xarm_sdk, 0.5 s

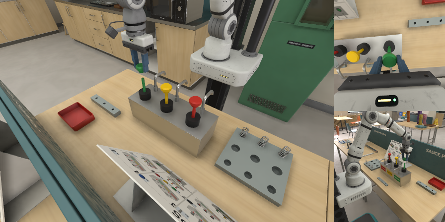R 553 -96 275, 0 0 -100, 0 -100 0, 40. Base. Camera 903 322 556, -55 -46 -70, -63 78 -2
arm.set_servo_cartesian([552.7, -95.7, 275.3, 180.0, 0.0, 0.0])
arm.set_gripper_position(312)
base.move(0.0, 0.0, 0.0)

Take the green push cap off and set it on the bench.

arm.set_servo_cartesian([553.4, -95.8, 283.7, 180.0, 0.0, 0.0])
arm.set_gripper_position(239)
